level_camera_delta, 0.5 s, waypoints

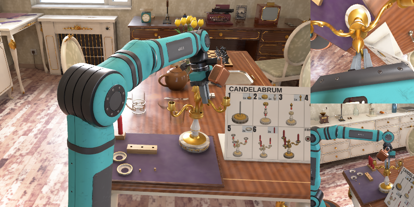R 198 493 989, 22 96 -15, 56 0 83, 9. Camera 730, 0 46 89, 100 0 0

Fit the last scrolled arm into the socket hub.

R499512500500500500491
